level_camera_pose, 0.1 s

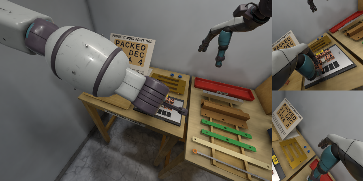R 343 236 459, 0 100 0, -5 0 100, 119, tips 21 -14 152, 30 130 154, 6 130 154. L 98 422 312, 2 100 10, -32 10 -94, 5, tips 22 -40 152, 24 -75 154, 9 -56 79. Base. Head -3 46. Camera 490, 0 72 70, 100 0 0
R586559365500600500495500600119t500500500i500500500m500500500 L525605328502600510468510406005t500500500i500500500m500500500 B500500500 E500500

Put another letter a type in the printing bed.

L524607328502600510468510406000t502488497i502513496
